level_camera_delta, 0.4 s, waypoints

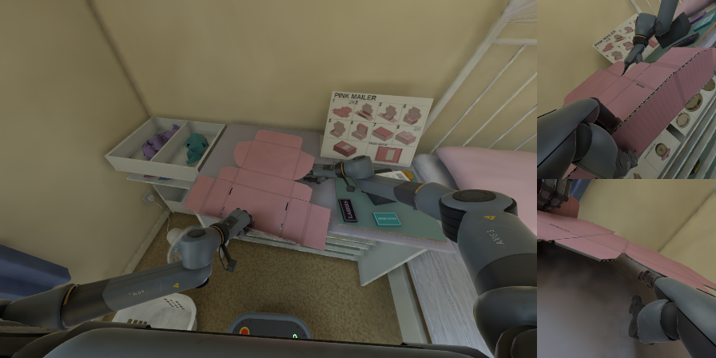R 186 609 518, -29 95 12, -88 -31 36, 49, tips 28 82 93, 33 142 96, 6 153 101, -22 144 97. L -73 587 294, 17 95 26, -51 31 -80, 0, tips 17 -39 123, 24 -53 124, 6 -51 124, -12 -46 118. Base. Head 3 48. Camera 1363, 0 74 67, 100 0 0

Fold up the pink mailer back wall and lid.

R500499500500500500501t501500499i500500501m500500500r500500500 L501492502490501507500t502468484i498528484m500502499r500503498 B500500500 E501500
